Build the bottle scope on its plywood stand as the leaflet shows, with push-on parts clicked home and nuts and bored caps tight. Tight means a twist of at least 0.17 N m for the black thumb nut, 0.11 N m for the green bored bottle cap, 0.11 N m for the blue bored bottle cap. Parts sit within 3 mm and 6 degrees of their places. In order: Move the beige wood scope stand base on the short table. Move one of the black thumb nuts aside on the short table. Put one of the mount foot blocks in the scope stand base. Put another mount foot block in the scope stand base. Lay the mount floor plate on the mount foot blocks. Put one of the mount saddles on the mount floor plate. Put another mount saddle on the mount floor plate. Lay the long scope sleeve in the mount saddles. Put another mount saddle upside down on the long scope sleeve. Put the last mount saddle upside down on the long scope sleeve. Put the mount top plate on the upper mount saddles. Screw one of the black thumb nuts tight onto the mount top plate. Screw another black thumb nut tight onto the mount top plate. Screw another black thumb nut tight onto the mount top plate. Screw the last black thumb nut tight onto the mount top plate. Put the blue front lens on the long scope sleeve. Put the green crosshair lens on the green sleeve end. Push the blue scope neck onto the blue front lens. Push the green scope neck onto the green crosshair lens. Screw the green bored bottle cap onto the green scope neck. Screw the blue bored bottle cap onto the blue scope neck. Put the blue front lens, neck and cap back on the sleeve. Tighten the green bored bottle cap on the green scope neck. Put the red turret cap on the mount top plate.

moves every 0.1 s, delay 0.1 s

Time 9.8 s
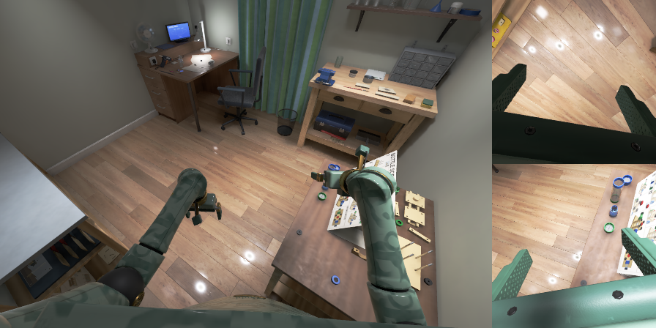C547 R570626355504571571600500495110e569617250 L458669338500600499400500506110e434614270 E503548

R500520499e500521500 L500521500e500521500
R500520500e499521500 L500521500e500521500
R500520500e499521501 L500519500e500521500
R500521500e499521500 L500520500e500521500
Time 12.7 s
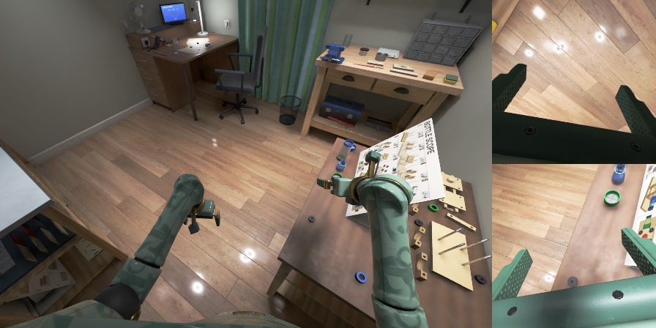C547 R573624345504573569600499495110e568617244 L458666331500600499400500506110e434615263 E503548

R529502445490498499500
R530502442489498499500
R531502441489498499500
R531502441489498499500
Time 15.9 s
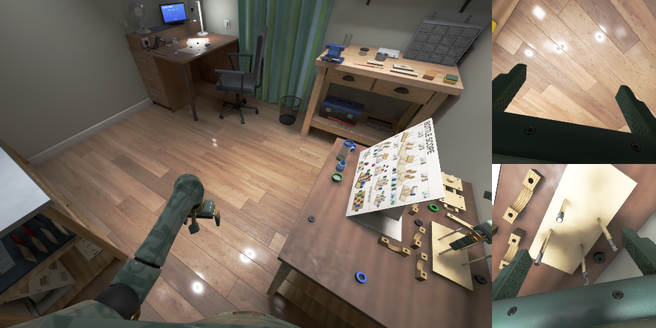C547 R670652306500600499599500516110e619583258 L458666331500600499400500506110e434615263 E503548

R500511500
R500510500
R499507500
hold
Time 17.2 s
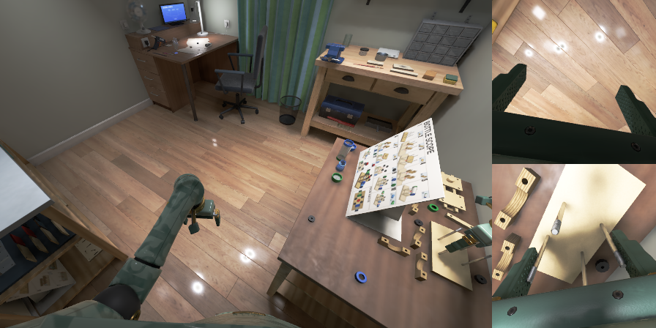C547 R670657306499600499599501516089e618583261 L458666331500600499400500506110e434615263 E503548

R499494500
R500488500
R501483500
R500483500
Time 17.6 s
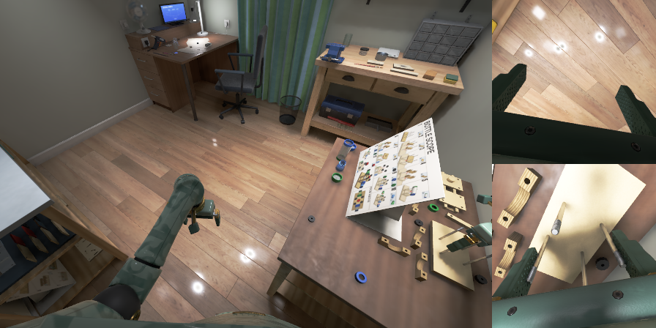C547 R670654306499600499599501516089e619583258 L458666331500600499400500506110e434615263 E503548

R500483500
R500486500
hold
hold
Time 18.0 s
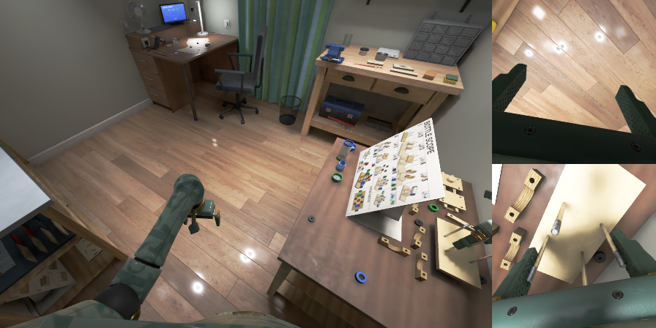C547 R670649306499600499599501516089e619583257 L458666331500600499400500506110e434615263 E503548

hold
R498488500
R495477500
R492461498
R486451495500499500500
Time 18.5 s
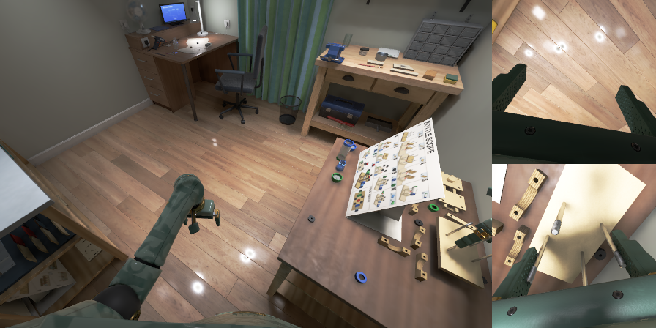C547 R668644306499600499599501516089e620584253 L458666331500600499400500506110e434615263 E503548

R473456484500498500500
R461470472500497501500
R455484462499496501500
R453494458499496501500
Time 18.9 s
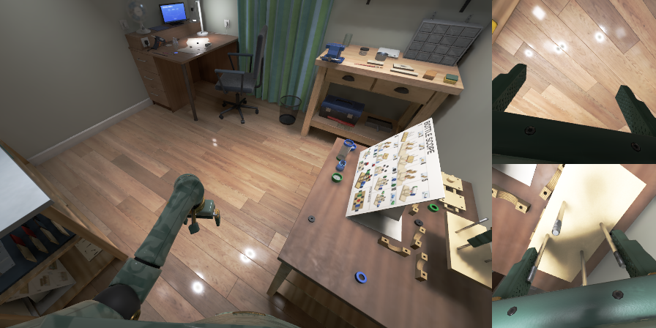C547 R656628298498600499598502519089e621587233 L458666331500600499400500506110e434615263 E503548

R452498457499496502500
R451498457499496502500e486504449
R451498458498497501500
R450499459498497501500
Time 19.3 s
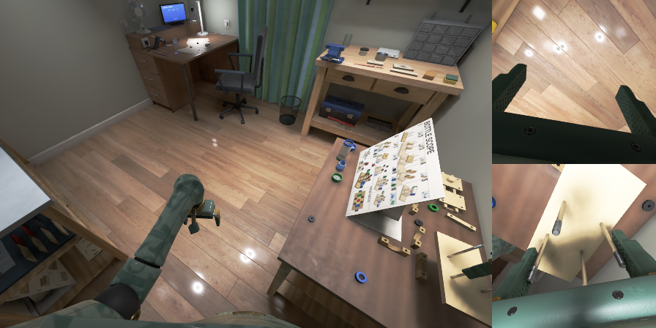C547 R635628279497600498597503524089e615589211 L458666331500600499400500506110e434615263 E503548

R445499469499496502500e483499464
R441498483499496503500e489499478
R442497505499496503500
R444498524499496503500
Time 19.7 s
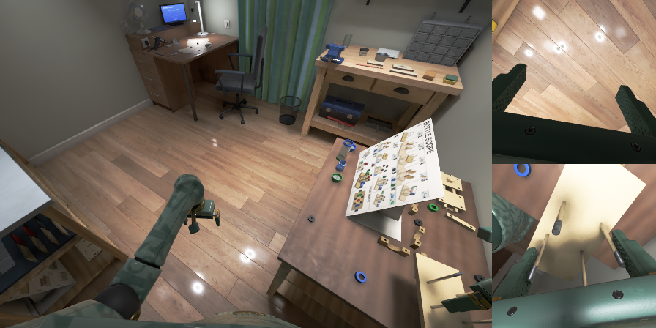C547 R611628269496600496595505529089e612588202 L458667331500600499400500506110e434615263 E503548

R447498536500496502500e524497546
R450497540500497502500e520501558
R452496541500497502500e514502564
R452496540500497502500e502506566
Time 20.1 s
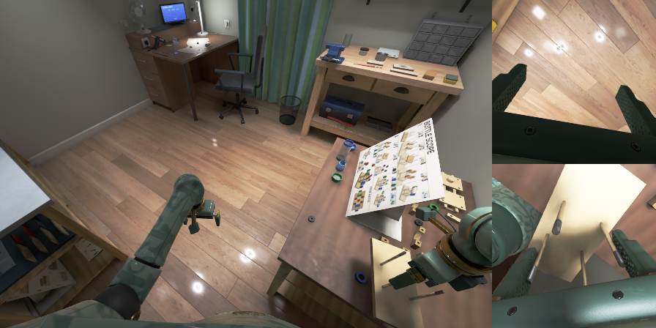C547 R591628282494600495594507534089e619587219 L458666331500600499400500506110e434615263 E503548

R452496541500497502500e490511565
R452497541500497503500e480514561
R459502533500497502500
R470509522501497500500e480512528
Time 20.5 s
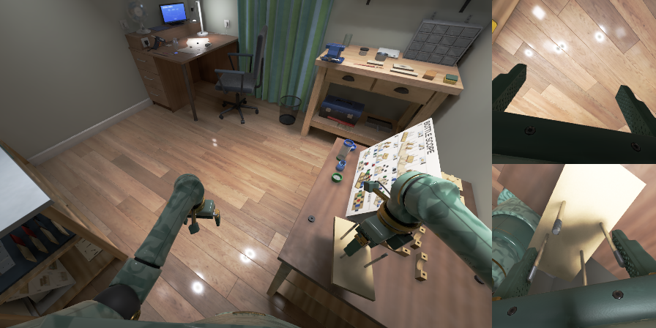C547 R571628300493600493592509538089e615592247 L458666331500600499400500506110e434615263 E503548

R495520514503498498500e487512504
R518529510503499497500e490514485
R526530509503500497500e490514481
R523524508503500497500e491511486
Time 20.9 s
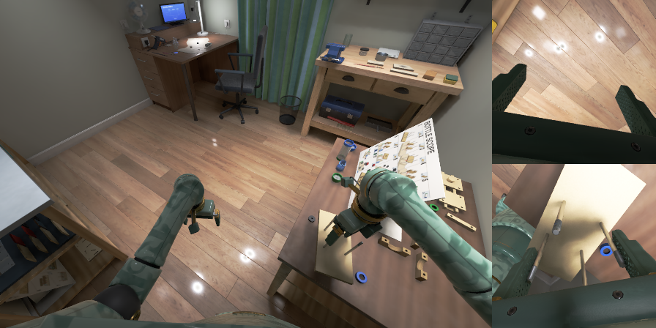C547 R570640308496600496591505541089e607600248 L458666331500600499400500506110e434615263 E503548

R516517507502500497500e493508491
R511512505502501498500e495505496
R506505503e499501498
hold
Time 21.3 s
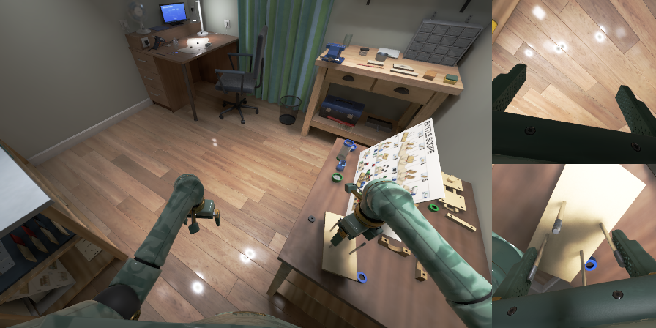C547 R576647311500600500591500541089e605602245 L458666331500600499400500506110e434615263 E503548

R500497500
hold
hold
R500502499
R500508499
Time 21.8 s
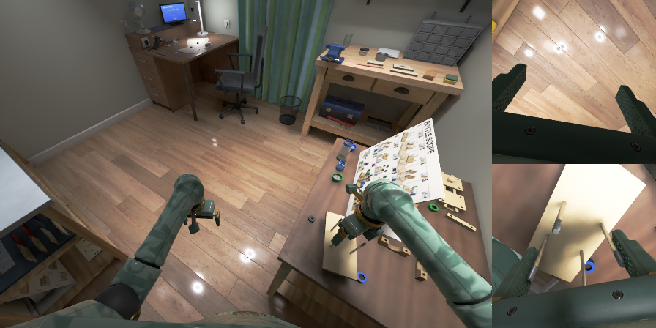C547 R576648311500600500591500541089e604602245 L458666331500600499400500506110e434615263 E503548

R500512500
R500512500500500499500
R500510499
R500507499
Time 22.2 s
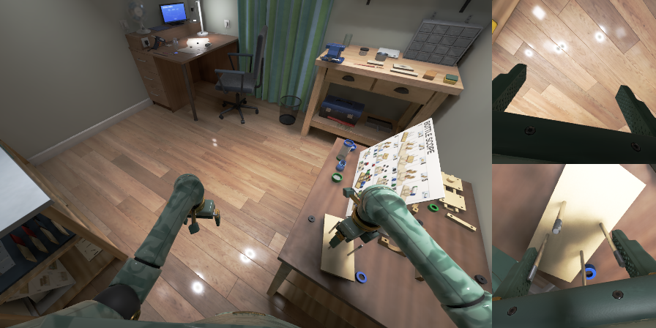C547 R576654311500600500591500541089e602604244 L458666331500600499400500506110e434615263 E503548

R500504499
R500502499
R500502499
hold
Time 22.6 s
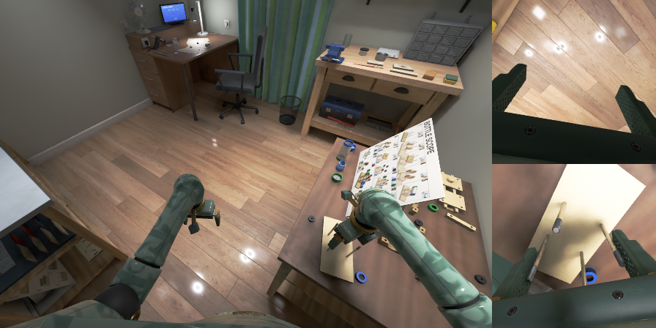C547 R577656312500600500591500541089e602604244 L458666331500600499400500506110e434615263 E503548

hold
R500504499500500500519
hold
hold
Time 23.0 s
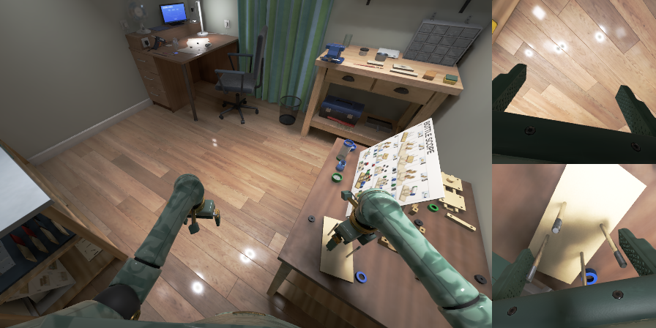C547 R577657311500600500591501541108e602605244 L458666331500600499400500506110e434615263 E503548

hold
hold
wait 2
R500491500
R500480500
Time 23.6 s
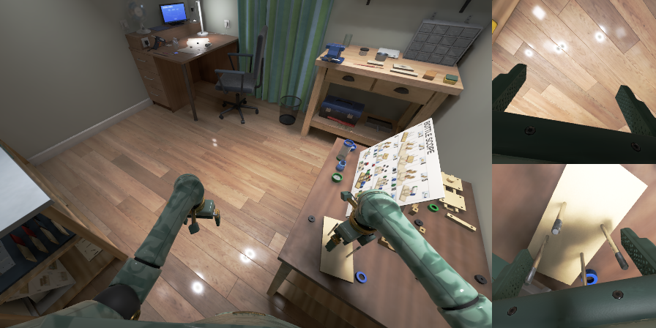C547 R577657311500600500591500541108e602605243 L458666331500600499400500506110e434615263 E503548

R502470499e510492505
R505464495500502499500e515488504
R519468485500511498500e525481492
R535476474500521497500e531475477
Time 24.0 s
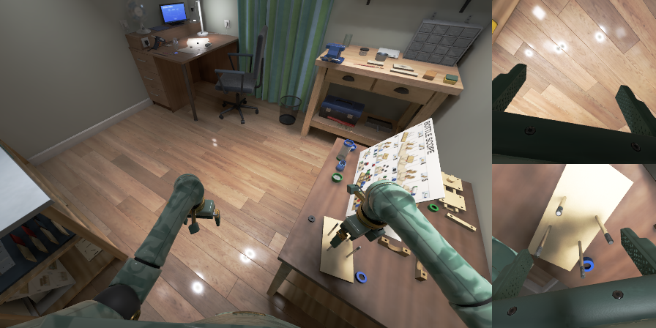C547 R579643310501600501593499538108e610599243 L458666331500600499400500506110e434615263 E503548

R545481466500527496500e533470466
R549484463500530495485e530466461
R551487463500531494500e523467459
R551490466501532494460e514473459
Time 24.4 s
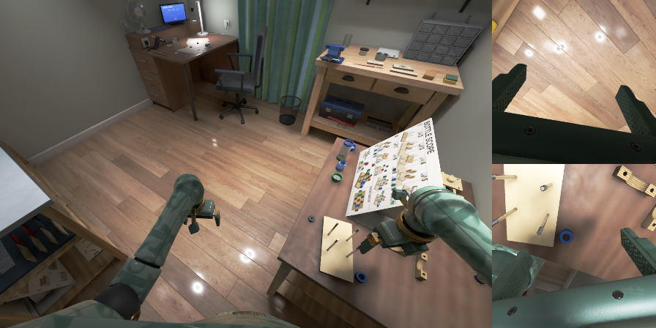C547 R595636297506600500600494503100e620589231 L458666331500600499400500506110e434615263 E503548

R550494470502533494465e504484462
R550497474503534493480e497492467
R552499480504535492500e494498475
R553500486504535492500e494502486
